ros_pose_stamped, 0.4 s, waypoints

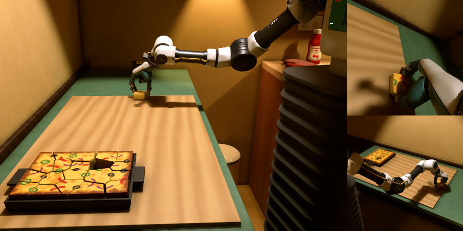R 498 -609 47, 0 0 -100, 71 -70 0, 52, tips 15 13 124, 24 79 125, 6 80 125, -10 40 61, -21 40 56. Base. Camera 686 706 439, -23 -91 -36, -97 24 1
pose: {position: {x: 0.4978, y: -0.6088, z: 0.0471}, orientation: {x: -0.922, y: -0.388, z: 0.002, w: 0.001}}
gripper: {position: 0.0520}
thumb: {thumb_x: 0.0150, thumb_y: 0.0126, thumb_z: 0.1244}
index: {index_x: 0.0240, index_y: 0.0792, index_z: 0.1251}
middle: {middle_x: 0.0065, middle_y: 0.0800, middle_z: 0.1251}
ring: {ring_x: -0.0098, ring_y: 0.0400, ring_z: 0.0614}
little: {little_x: -0.0212, little_y: 0.0399, little_z: 0.0555}
base: {forward: 0.0000, left: 0.0000, turn_left: 0.000}

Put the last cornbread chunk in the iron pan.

pose: {position: {x: 0.5002, y: -0.5991, z: 0.0871}, orientation: {x: -0.922, y: -0.387, z: 0.000, w: -0.005}}
gripper: {position: 0.0370}
thumb: {thumb_x: 0.0159, thumb_y: 0.0214, thumb_z: 0.1234}
index: {index_x: 0.0236, index_y: 0.0753, index_z: 0.1245}
middle: {middle_x: 0.0065, middle_y: 0.0754, middle_z: 0.1243}
ring: {ring_x: -0.0098, ring_y: 0.0405, ring_z: 0.0579}
little: {little_x: -0.0213, little_y: 0.0409, little_z: 0.0525}
base: {forward: -0.0005, left: -0.0002, turn_left: -0.001}
